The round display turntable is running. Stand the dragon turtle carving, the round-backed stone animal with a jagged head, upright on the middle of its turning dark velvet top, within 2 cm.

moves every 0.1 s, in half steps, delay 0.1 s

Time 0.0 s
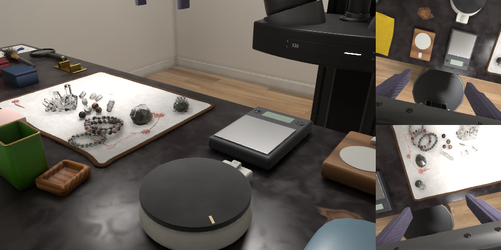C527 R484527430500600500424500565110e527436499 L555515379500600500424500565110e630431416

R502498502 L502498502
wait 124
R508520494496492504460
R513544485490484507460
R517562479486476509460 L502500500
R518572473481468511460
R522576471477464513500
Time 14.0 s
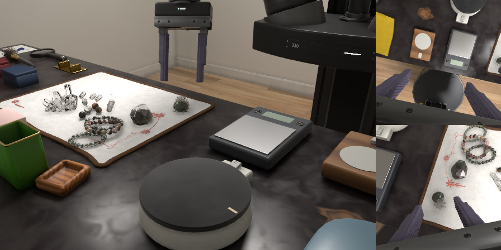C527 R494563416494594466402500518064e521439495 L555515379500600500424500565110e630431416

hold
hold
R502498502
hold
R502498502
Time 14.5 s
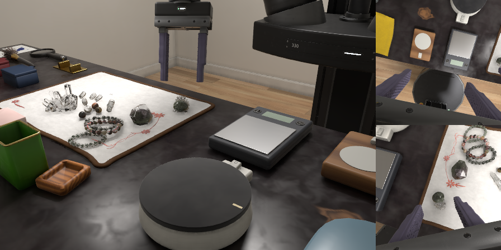C527 R494563416494594466402500518064e521439495 L555515379500600500424500565110e630431416

hold
hold
hold
hold
R500522494
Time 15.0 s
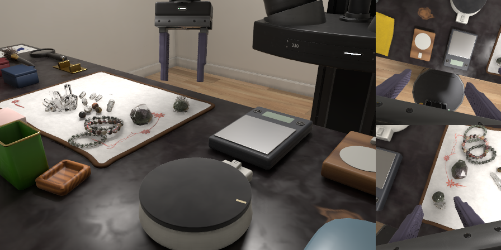C527 R494563417494594466402500518064e521439495 L555515379500600500424500565110e630431416

R497542486
R497546482500498502500
R497540486
R499532490
R500522492
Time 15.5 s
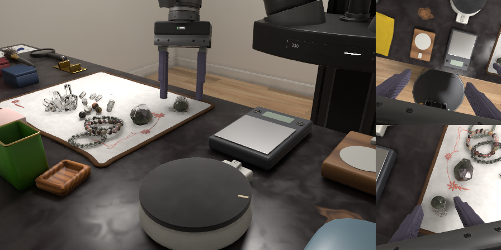C527 R493573413494594467402500518064e516444486 L555515379500600500424500565110e630431416

hold
R500500500
hold
R502500502500500500460
R502500502500500500460
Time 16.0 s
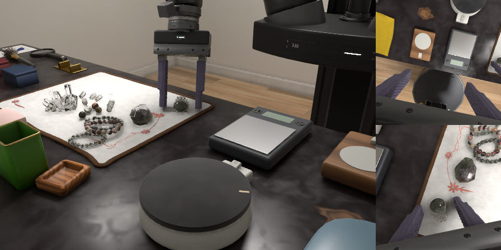C527 R492576412494594466402500518064e515445484 L555515379500600500424500565110e630431416

R502500500500502500460
R502498500500502500460
R502498500500500500461
hold
R500498502
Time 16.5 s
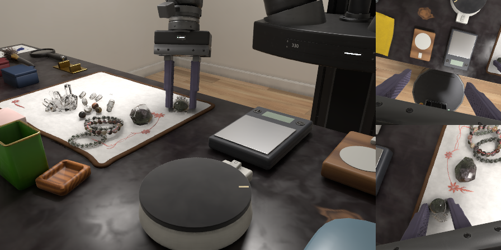C527 R493576412494594466402500518034e515445483 L555515379500600500424500565110e630431416

hold
hold
hold
R502496502
R502478504
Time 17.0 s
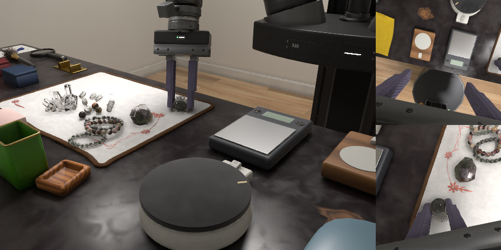C527 R493576412494594466402500518030e515445484 L555515379500600500424500565110e630431416

R502458508
R503450510
R502454508
R502470504
R502490502
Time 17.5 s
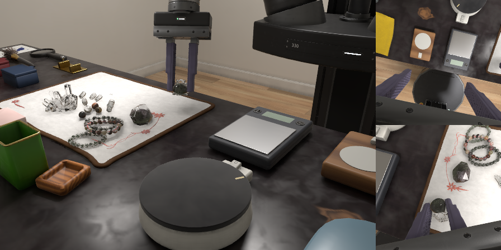C527 R493566414493594466402500518030e519441491 L555515379500600500424500565110e630431416

hold
hold
hold
hold
hold
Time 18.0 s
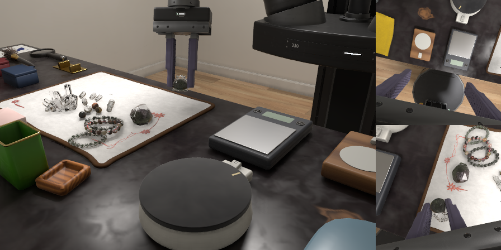C527 R493565414494594466402500518030e519440492 L555515379500600500424500565110e630431416

hold
hold
hold
hold
hold
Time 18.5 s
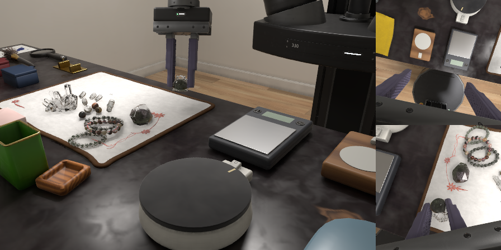C527 R493565414494594466402500518030e519440491 L555515379500600500424500565110e630431416

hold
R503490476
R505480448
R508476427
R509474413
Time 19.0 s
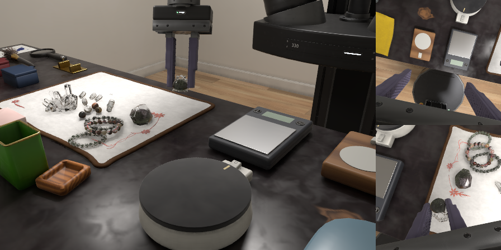C527 R493563408494594467402500518030e519441488 L555515379500600500424500565110e630431416

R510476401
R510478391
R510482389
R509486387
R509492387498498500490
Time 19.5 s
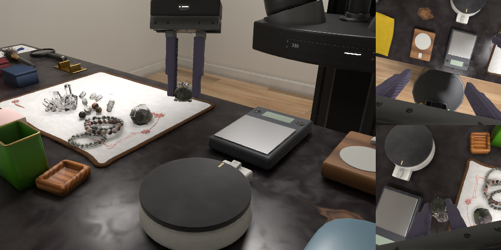C527 R495558380494594467402500518025e520448471 L555515379500600500424500565110e630431416

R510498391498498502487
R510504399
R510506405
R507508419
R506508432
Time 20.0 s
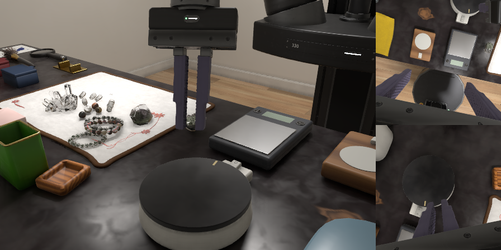C527 R498558350494594467401500517015e522464449 L555515379500600500424500565110e630431416

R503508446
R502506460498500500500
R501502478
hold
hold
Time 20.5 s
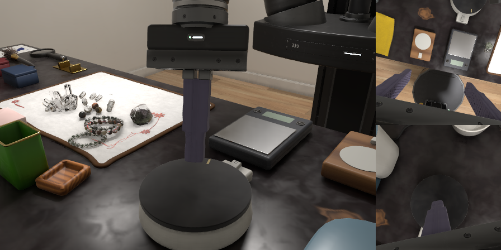C527 R499560336494594467402500517000e526479439 L555515379500600500424500565110e630431416

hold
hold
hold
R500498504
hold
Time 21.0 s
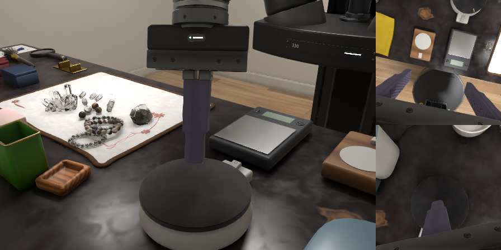C527 R499560336494594466402500517000e526478439 L555515379500600500424500565110e630431416

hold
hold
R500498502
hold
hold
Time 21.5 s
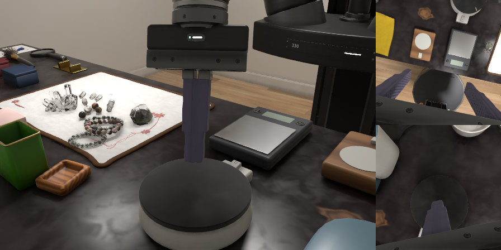C527 R499560336494594466402500517000e525478439 L555515379500600500424500565110e630431416

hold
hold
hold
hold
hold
